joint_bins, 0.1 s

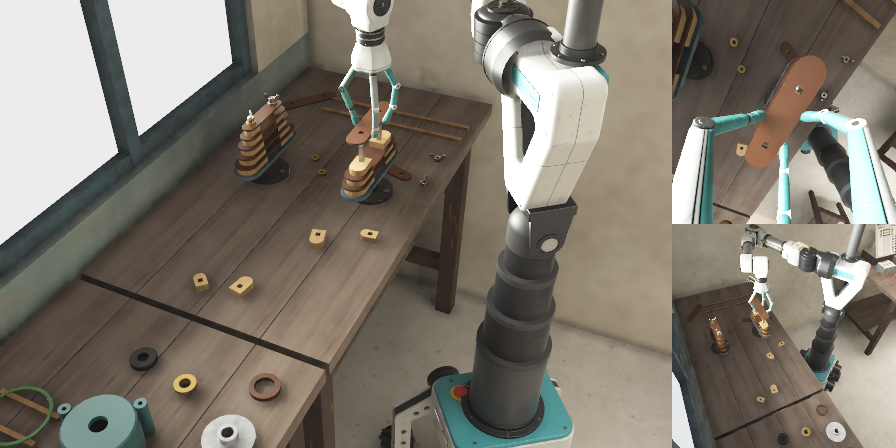R joints 87 104 -81 136 -86 94 68, 243 -372 196, -3 0 -100, -81 58 2, 57, tips 0 -37 199, 29 18 199, -29 17 200. Torso joints 370. Base. Camera 546 1008 1051, -12 -77 -63, -98 17 -3

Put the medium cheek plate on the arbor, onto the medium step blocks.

127 128 127 128 126 126 128 61 128 128 128 128 128 128 128 128 128 128 128 128 128
